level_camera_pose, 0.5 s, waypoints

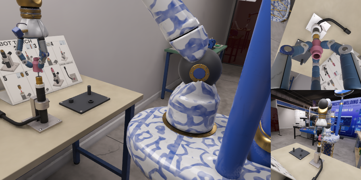R -328 202 670, 0 100 0, -86 0 50, 24, tips 0 -18 147, 18 10 146, -19 11 147. Camera 450, 3 38 92, 100 -7 0
R418551417500600500414500550024t500500500i500500500m500500500

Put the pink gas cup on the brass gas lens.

R418554417499600500414500550009t500507497i494496497m508495497
